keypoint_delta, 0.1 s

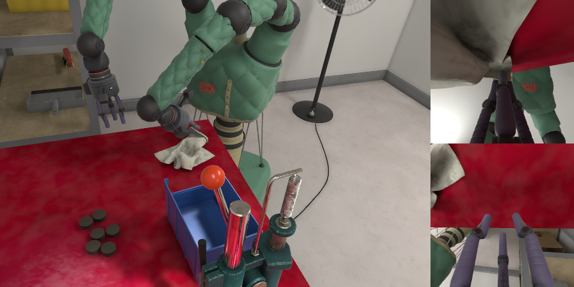R -284 641 947, 21 97 -12, -69 6 -72, 45. L -30 684 990, 50 64 58, -87 39 31, 15. Camera 1442, 4 60 80, 100 -7 0

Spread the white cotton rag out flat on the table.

R500500500 L500503502510494495490504503
